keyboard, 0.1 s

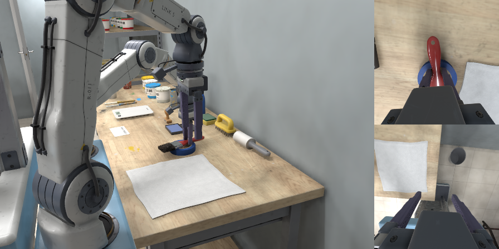R 1 296 757, 0 100 0, 35 0 -94, 80. L -16 550 1263, 0 100 0, 54 0 -84, 27. Camera 589, -1 35 94, 100 3 0

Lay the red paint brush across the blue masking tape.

L> z13
